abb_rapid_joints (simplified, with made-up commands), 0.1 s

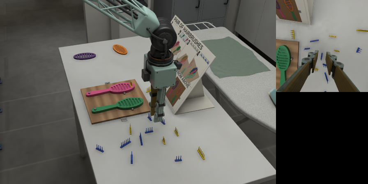R joints 11 51 75 0 54 -9, 953 -177 972, -1 0 -100, -3 -100 0, 30. Torso joints 153. Base. Camera 577 -1039 1779, 26 76 -60, 95 -32 1
MoveAbsJ [10.9,51.4,74.8,0.0,54.2,-9.3], v10, fine, tool0;
g_MoveTo 29.6;
Set_torso [153.3];
Set_base [0.0,0.0,0.0];

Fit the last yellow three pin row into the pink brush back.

MoveAbsJ [13.7,53.2,71.5,0.0,55.6,-10.1], v300, fine, tool0;
g_MoveTo 29.5;
Set_base [0.0,0.2,0.0];
